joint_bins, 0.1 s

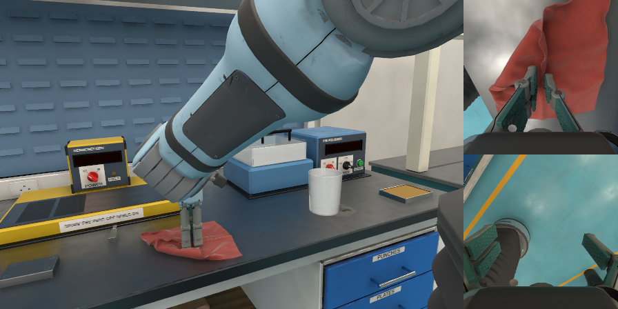R joints 68 21 46 9 -115 -16, 521 -387 180, 0 0 -100, 0 -100 0, 120. L joints 25 51 59 45 -92 104, 361 557 21, 2 2 -100, 80 60 3, 11. Torso joints 343. Camera -171 233 339, 90 37 -21, 37 -93 -4

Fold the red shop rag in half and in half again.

128 128 128 128 128 128 255 126 128 130 129 128 129 14 128
